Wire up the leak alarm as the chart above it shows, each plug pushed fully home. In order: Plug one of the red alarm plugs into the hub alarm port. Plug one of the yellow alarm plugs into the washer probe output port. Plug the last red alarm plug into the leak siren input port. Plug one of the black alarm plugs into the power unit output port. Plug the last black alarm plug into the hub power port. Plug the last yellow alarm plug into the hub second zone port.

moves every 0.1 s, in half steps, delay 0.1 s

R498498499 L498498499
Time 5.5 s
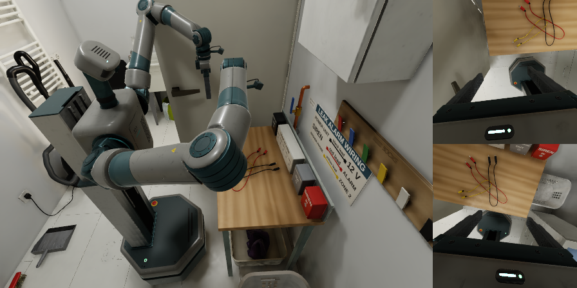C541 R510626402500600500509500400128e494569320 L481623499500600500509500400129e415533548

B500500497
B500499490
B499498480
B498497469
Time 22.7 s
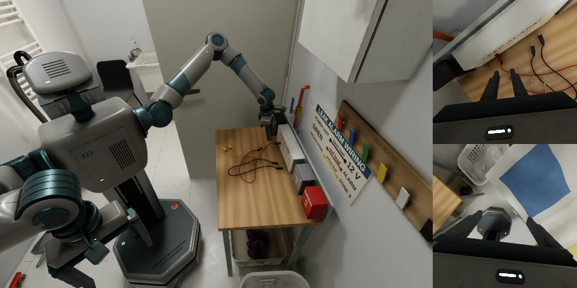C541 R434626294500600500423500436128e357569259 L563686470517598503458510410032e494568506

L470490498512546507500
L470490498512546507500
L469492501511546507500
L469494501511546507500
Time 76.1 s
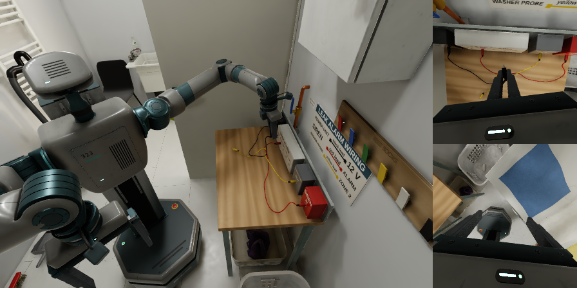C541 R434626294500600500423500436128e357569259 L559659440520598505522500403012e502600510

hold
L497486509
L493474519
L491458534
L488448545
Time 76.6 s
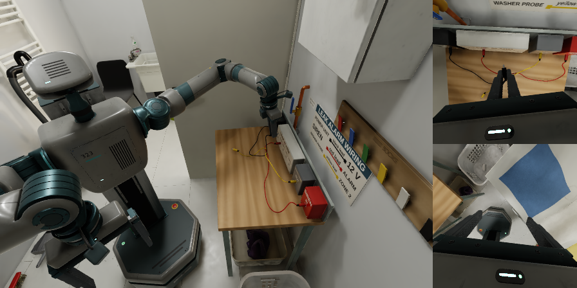C541 R434626294500600500423500436128e357569259 L559657442520598504522500402012e501599511

L488442556
L487442560
L485448563
L485452567
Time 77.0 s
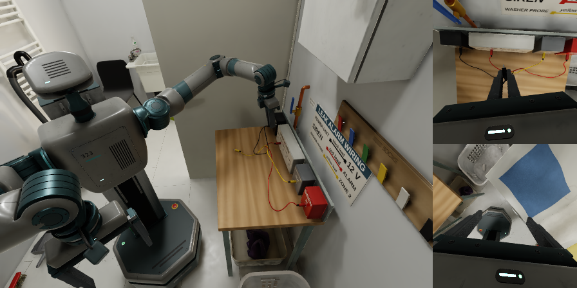C541 R433625294500600500423500436128e357569259 L557648450520598504522500402012e495596515

L482458572e452486533
L481462575
L479472577
L480482579
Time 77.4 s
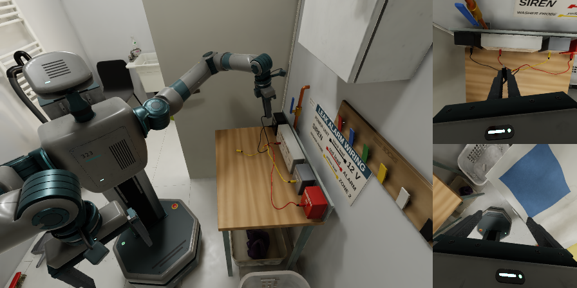C541 R434625294500600500423500436128e357569259 L555642462520598504522500402012e487593521

L479498577
L476514574
L476532568
L477544561e447504526
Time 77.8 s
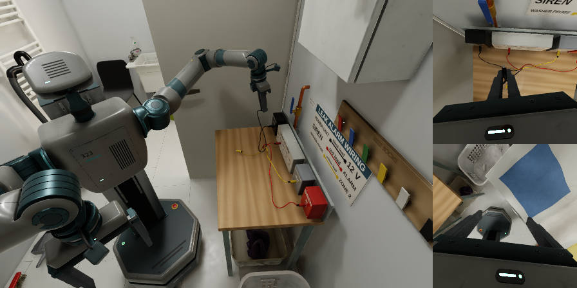C541 R433625294500600500423500436128e357569259 L552642474520598504522500402012e477590527

L481554554e456510521
L483560549e458512521
L484566544e465512517
L486570538e474512512
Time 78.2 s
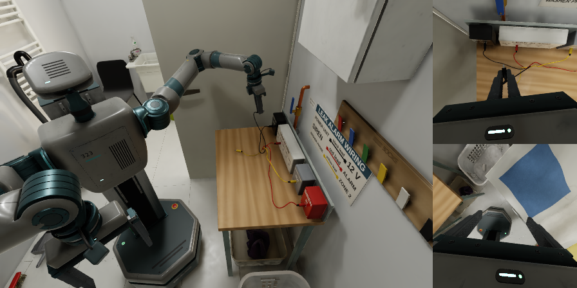C541 R434626294500600500423500436128e357569259 L549652483520598504522500402012e468591531

L487574527e482514510
L491576519
L496578514
L502578512502502499500
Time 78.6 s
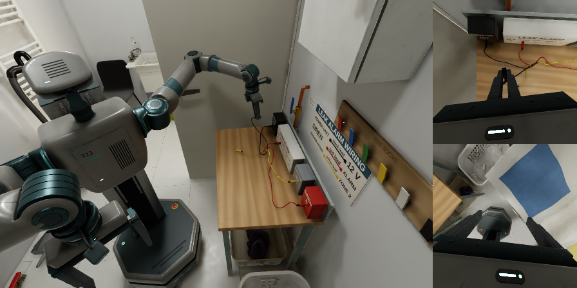C541 R434625294500600500423500436128e357569259 L547664488520598505522500402012e464593533

L507578508500504500500
L511578507500506500500e518522497
L514578506500508500500
L518578503500510500500
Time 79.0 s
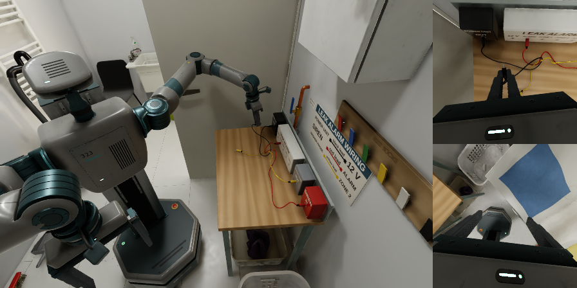C541 R434625294500600500423500436128e357569259 L549679489520598504519500402012e466597533

L523574501500512500500
L531570499499514498500
L542560487501516498500
L551550476501518498500e557524475
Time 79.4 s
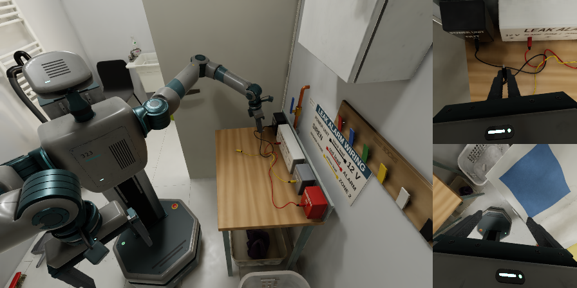C541 R434625294500600500423500436128e357569259 L554692489520598502512500401012e472599531

L560540470501518498500e562528471
L564530468499516498500
L562520477499512498500
L554512486
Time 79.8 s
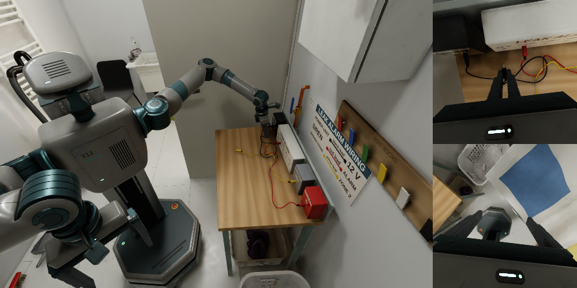C541 R434625294500600500423500436128e357569259 L563697485520598501503500400012e479603527

L540506494
L527502498
L515498502
L509498502
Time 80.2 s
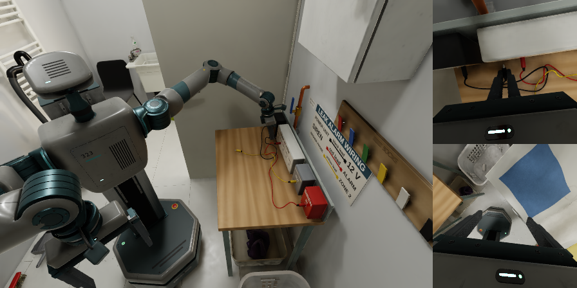C541 R434626294500600500423500436128e357569259 L570699484521598500501500400012e486604523

hold
hold
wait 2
L501496502
L501496504
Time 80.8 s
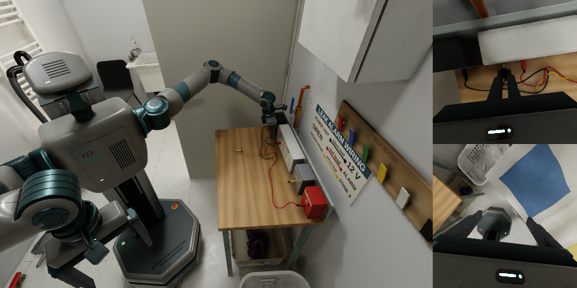C541 R434625294500600500423500436128e357569259 L571699484521598500501500400012e487605523

L503498503
L505498503
L506498500
L506496500
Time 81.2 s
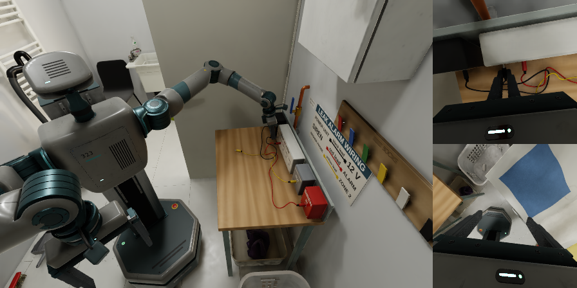C541 R434625294500600500423500436128e357569259 L572699484521598500501500400012e487605523

L504496499
L504498501
L504498501
L504498501
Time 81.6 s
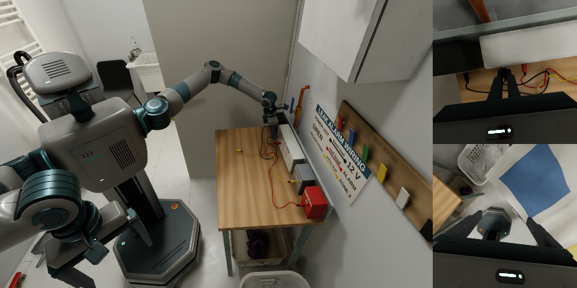C541 R433625294500600500423500436128e357569259 L573699484521598500501500400012e488605522

L504498501
hold
hold
L506498500
